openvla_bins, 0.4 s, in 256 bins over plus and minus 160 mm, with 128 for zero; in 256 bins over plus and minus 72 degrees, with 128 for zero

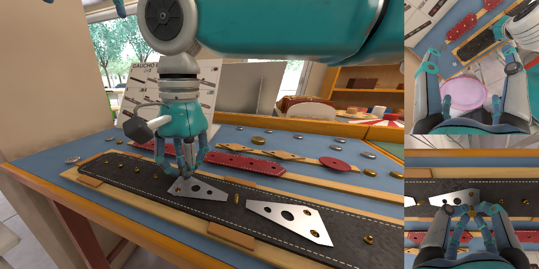R -33 63 252, 0 92 38, -40 -35 85, 15, tips 0 -14 123, 15 0 123, 0 15 123, -13 0 123. L -172 -215 197, 0 92 38, 98 7 -18, 126, tips 0 73 123, 73 0 123, 0 -73 123, -73 0 123. Base. Camera 1059, 0 -92 -38

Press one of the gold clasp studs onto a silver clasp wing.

129 131 130 128 128 128 1 128 128 128 128 128 128 128 128 128 128 128 128 128 128 128 128 128 128 255 128 128 128 128 128 128 128 128 128 128 128 128 128 128 128
